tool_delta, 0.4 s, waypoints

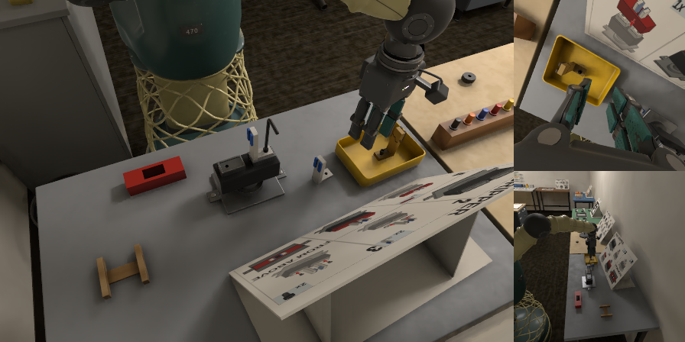R 212 489 445, 0 100 0, -79 0 -61, 38. Camera 601, 0 81 58, 100 0 0

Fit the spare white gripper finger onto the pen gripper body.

R493524499500499557500
